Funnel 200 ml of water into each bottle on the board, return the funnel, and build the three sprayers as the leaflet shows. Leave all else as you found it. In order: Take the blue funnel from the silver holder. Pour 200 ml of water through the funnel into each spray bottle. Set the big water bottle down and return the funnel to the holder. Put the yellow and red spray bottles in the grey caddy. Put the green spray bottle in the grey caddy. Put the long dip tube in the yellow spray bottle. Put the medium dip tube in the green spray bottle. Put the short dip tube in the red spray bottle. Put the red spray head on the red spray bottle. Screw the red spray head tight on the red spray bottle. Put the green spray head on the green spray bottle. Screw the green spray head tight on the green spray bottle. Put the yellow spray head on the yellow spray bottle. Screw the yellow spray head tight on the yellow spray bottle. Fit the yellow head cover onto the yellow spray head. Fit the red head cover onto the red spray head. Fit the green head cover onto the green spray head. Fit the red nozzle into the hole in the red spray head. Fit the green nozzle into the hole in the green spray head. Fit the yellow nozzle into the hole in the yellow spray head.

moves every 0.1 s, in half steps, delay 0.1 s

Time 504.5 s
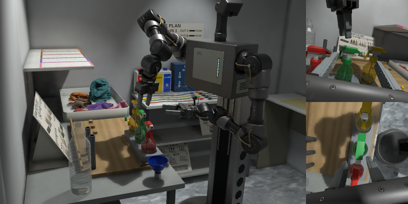C517 R492613595484597518571498570042e497514637 L518622612401491487487500599086e630654586

R501496491491464493500
R501496491494462494500
R502498493496462495500
R501498496499462498500
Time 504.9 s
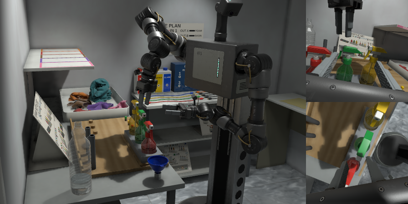C517 R492612594485598510554499584042e495512640 L518622612401491487487500599086e630654586

R501500496499462498500
R502500493499460498500
R502500493499462498500
R502498495500462500500
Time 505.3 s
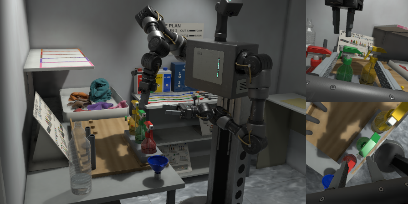C517 R493612592485599506528499596042e494511642 L518622612401491487487500599086e630654586

R502498495500462500500
R502498493499462498500e506488504
R500500494499460498500
R502500495500460500500
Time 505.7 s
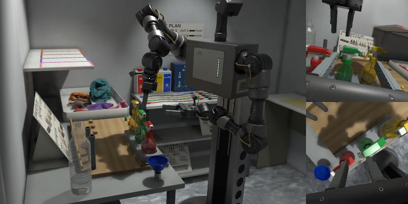C517 R493612591484599501502499600042e495509642 L518622612401491487487500599086e630654586

R502500495500462500500e492502507
R502498495499462498500e484508510
R502498495499462498500e484506510
R502498495499460498500e494500506
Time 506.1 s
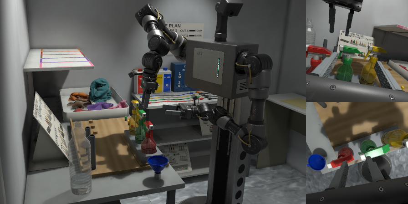C517 R494612590485599497474499597042e494509644 L518622612401491487487500599086e630654586

R502500495499462498500
R502500495500462500500
R504500492500462500500
R505502490498460501500
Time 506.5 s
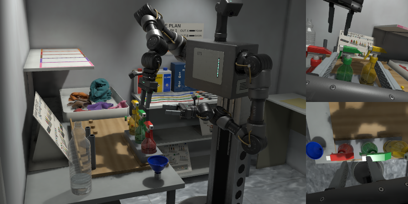C517 R494612588487599493446499584042e493508645 L518622612401491487487500599086e630654586

R503504490496462501500
R503506490494462502500
R502506489492462503500
R504508488490462501500
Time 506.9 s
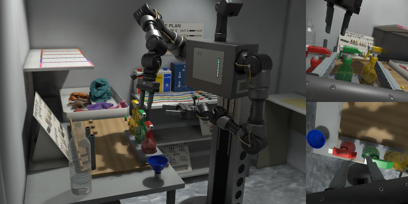C517 R495613587489599487427501569042e492508646 L518622612401491487487500599086e630654586

R504510488490462501500e473516514
R504510488491464503500e472518512
R505508485489462504500e480514509
R507508485489462504500
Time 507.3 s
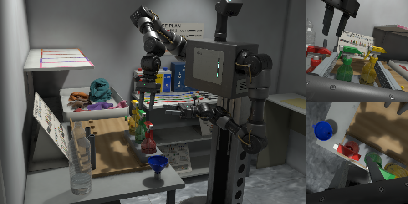C517 R496615584492597477410503544042e487511649 L518622612401491487487500599086e630654586

R507508485489462504500
R505506485491464503500
R504506488491464503500
R504506488491462503500e476520515
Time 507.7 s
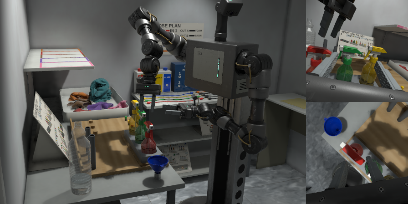C517 R497616581496595469402503522042e485512650 L518622612401491487487500599086e630654586

R506508487491462503500e468530518
R504508488488464502500e470530517
R506512487488464502500
R506514487487466500500
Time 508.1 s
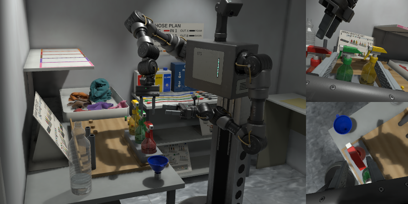C517 R498618578504592461400501492042e479518654 L518622612401491487487500599086e630654586

R509516488487468500500
R506516492487474498500
R504514494489478498500
R502510495490484497500e477530514
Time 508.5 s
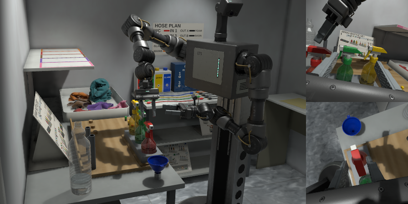C517 R499622576513589455404500473042e474524656 L518622612401491487487500599086e630654586

R502506495493488498500e479528512
R503506497496494499500e482524510
hold
hold
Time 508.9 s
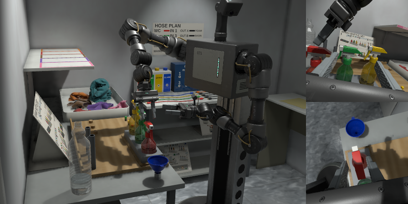C517 R500623575516587453405500467042e471527658 L518622612401491487487500599086e630654586

R500498500500498500500
hold
R500500500500500500500
hold
hold
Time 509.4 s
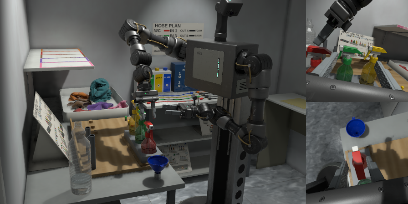C517 R500623575516587453406500467042e471528658 L518622612401491487487500599086e630654586

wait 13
R502500499 B500500499
R503500497 L499500503 B500500497
R503500497500498500500 L498500505500502500500 B500500494
R504500494 L496500508 B500500491
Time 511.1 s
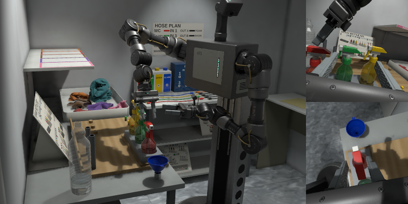C517 R500623575516587453405500467042e471528658 L518622612401491487487500599086e630654586

R506500494500498500500 L496500508500502500500 B500500489
R509500490500498500500 L496500508500502500500 B500500487
R512500487500496500500 L496500506500502500500 B500500484
R515500482500494500500 L498498505500502500500 B500500482
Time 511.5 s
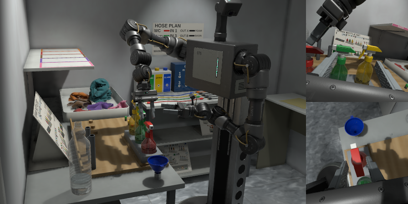C517 R498623577515587453405500469042e472528660 L516622617401491492492500600086e627654585

R516500479500494500500 L498498505500502500500 B500500481
R519500476500494500500 L498500505500502500500 B500500480
R522500473500492500500 L498500505500502500500 B500500478
R524498470500492500500 L499500504500502500500 B500500477
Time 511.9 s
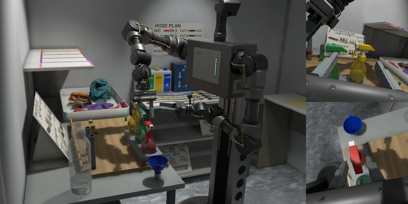C517 R497623579515587453405500470042e474529663 L513622623400491499499500600086e622654584

R523498469500492500500 L499500504 B500500477
R527500467500490500500 L499500504 B500500476
R529500467500490500500 B500500475
R526500465498490501500 L499500503500502500500 B500500476
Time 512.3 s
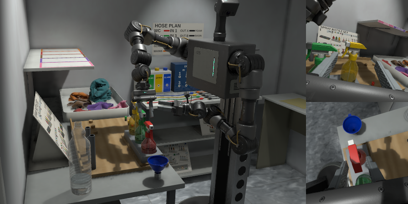C517 R497623580515587453404500470042e477530666 L510622630401491507507500600086e616654583

R526500465498490501500 L500500500 B500500476
R528500465500490500500 L501500497500500500500 B500500477
R528500465500492500500 B500500478
R528500465500492500500 B500500479
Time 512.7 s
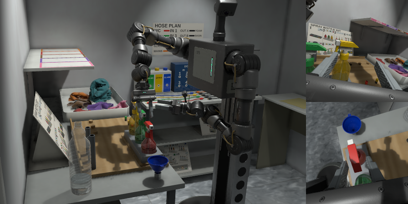C517 R496623580515587453404500470042e481532668 L508622636401491514514500599086e611654581

R527500467500492500500e520500467 L501498497 B500500480
R524498470500492500500 L501500496500498500500 B500500482
R522498473500492500500 L501500496 B500500484
R520500474500492500500 L501500496 B500500486
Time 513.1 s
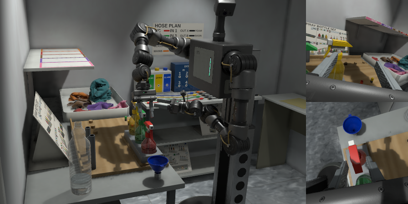C517 R497623579514587453404500471042e486532668 L507622641402491519519500598086e606654581

R521500476500492500500 L501500496500498500500 B500500488
R517500477500494500500 L502500493 B500500490
R515500482500496500500 L502500493500498500500 B500500493
R512500485500496500500 L501500491500498500500 B500500496
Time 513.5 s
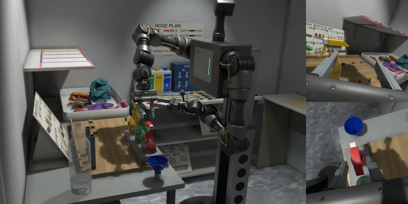C517 R498623578515587453405500469042e489533667 L507622643403491521521500598086e604654581

R511500488 L501500491500498500500
R507500491498498501500 L502500493500498500500
R504498494498498501500 L502500495500498500500
R503498497 L501500497500498500500
